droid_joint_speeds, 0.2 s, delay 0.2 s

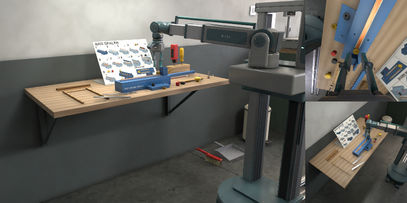R joints 71 95 89 88 0 -95 84, 260 -598 951, 0 0 -100, 42 -91 0, 26. Torso joints 630. Base. Camera 1324 870 1227, -55 -79 -27, -82 57 -1

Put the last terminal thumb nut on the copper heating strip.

[-0.09, 0.08, -0.036, -0.036, 0.00, -0.08, -0.49, 0.64, 0.000, 0.000, 0.000, 0.00]
